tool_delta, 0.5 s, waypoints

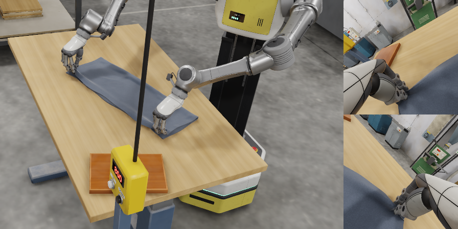R -298 1113 1769, -3 100 -4, -65 -5 -76, 0, tips 17 41 135, 26 55 136, 9 55 136, -11 51 131. L 97 1113 1408, -1 100 -1, 65 1 76, 0, tips 17 -42 135, 27 -55 136, 9 -57 137, -11 -51 132. Camera 1143, 8 59 80, 99 -13 0

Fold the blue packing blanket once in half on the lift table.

R499507501t503526487i496490495m498496496r500507500 L500497499500500500501t503475487i495512493m497506495r500494500
